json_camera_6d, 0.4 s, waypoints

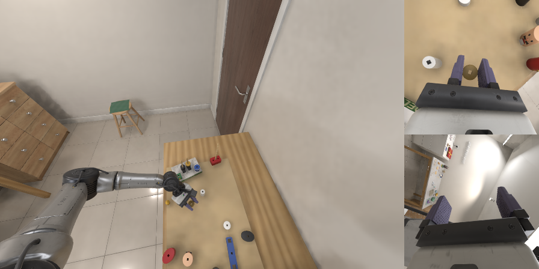R 83 264 -414, -81 56 -19, 15 -13 -98, 94. L -50 352 681, 56 77 29, -60 62 -51, 31. Base. Head 25 51. Camera 832, 0 -63 -78
{"right": {"position": [0.083, 0.264, -0.414], "rotation": [0.573, 0.819, -0.019, 0.147, -0.126, -0.981], "gripper": 0.094}, "left": {"position": [-0.050, 0.352, 0.681], "rotation": [0.571, -0.114, -0.813, -0.597, 0.622, -0.506], "gripper": 0.031}, "base": [0.000, 0.000, 0.000], "head": [0.441, 0.891]}

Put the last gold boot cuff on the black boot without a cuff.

{"right": {"position": [0.083, 0.264, -0.414], "rotation": [0.573, 0.819, -0.019, 0.147, -0.126, -0.981], "gripper": 0.094}, "left": {"position": [-0.097, 0.268, 0.693], "rotation": [0.699, -0.360, -0.618, -0.153, 0.769, -0.621], "gripper": 0.026}, "base": [0.000, 0.000, 0.000], "head": [0.441, 0.891]}
